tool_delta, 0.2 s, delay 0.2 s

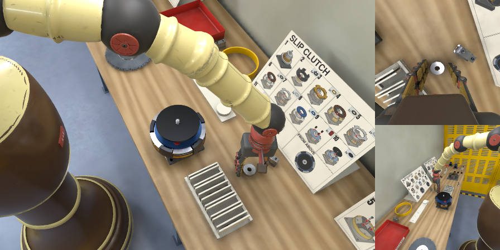R 194 938 435, 0 100 0, 100 0 0, 57. Base. Camera 962, 0 84 54, 100 0 0

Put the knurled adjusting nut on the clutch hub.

R500500501500500500495 B500500500
